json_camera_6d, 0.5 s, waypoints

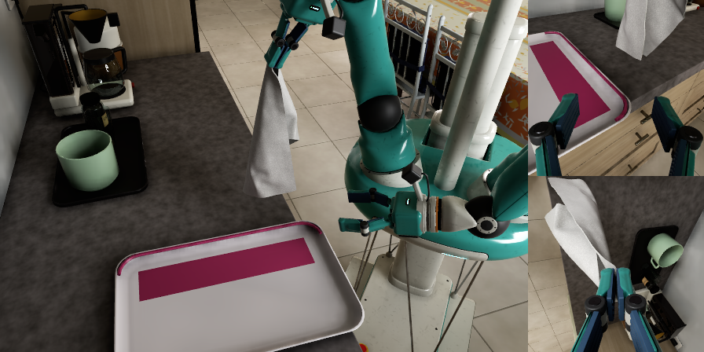R 20 -200 704, -43 62 66, -85 -2 -53, 2. L 162 65 803, -91 -2 42, 35 -58 73, 72. Camera 659, -1 -78 -63
{"right": {"position": [0.020, -0.200, 0.704], "rotation": [0.315, 0.783, -0.536, -0.847, -0.023, -0.531], "gripper": 0.002}, "left": {"position": [0.162, 0.065, 0.803], "rotation": [-0.235, -0.811, -0.536, 0.349, -0.585, 0.732], "gripper": 0.072}}

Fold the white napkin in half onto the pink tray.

{"right": {"position": [0.020, -0.200, 0.704], "rotation": [0.314, 0.783, -0.536, -0.847, -0.024, -0.531], "gripper": 0.000}, "left": {"position": [0.162, 0.065, 0.803], "rotation": [-0.235, -0.811, -0.536, 0.349, -0.585, 0.732], "gripper": 0.072}}
